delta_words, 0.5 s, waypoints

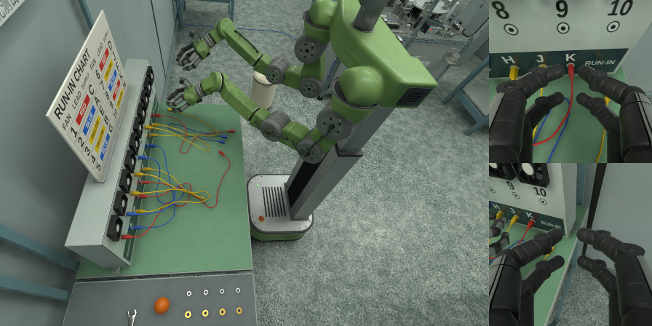R -218 723 1043, -76 56 -33, -40 0 92, 15, tips 18 -16 147, 18 15 147, -18 16 146, -18 -16 147. L -244 802 851, -83 56 1, 1 0 100, 15, tips 18 15 146, 18 -15 147, -18 -16 147, -18 16 147. Base. Camera 941, 9 82 56, 99 -11 0

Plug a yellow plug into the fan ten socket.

R right 0 tipaway 0 open 1t500500500i500500500m500500500r500500500 L left 15 down 76 away 83 cw 12 tipright 1 open 1t500500500i500500500m500500500r500500501 B500501500
